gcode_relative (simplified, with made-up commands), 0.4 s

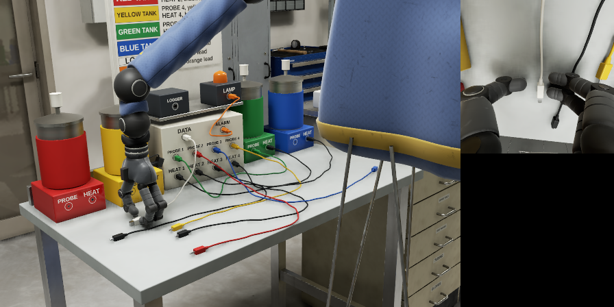R 773 38 9, 3 0 -100, -99 10 -3, 36, tips 0 -30 159, 15 28 161, -15 28 161. Base. Camera -270 896 575, 62 -73 -28, -77 -64 -3

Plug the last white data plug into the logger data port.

G91 G1 X1.6 Y0.3 Z-1.8 A0.0 B0.0 C0.0 S35.3
